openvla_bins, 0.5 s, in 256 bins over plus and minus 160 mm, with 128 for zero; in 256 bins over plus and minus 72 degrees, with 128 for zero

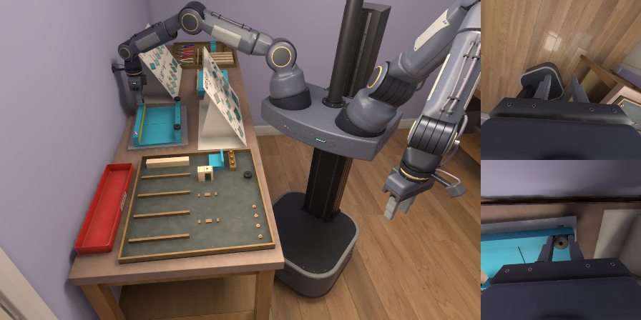R -443 -265 1362, 0 78 62, -16 -61 77, 28. L 388 127 761, 0 79 62, -90 27 -34, 39. Base. Camera 713, 0 -78 -62

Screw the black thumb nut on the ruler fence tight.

128 128 128 127 190 177 47 128 128 128 128 128 128 91 128 128 128
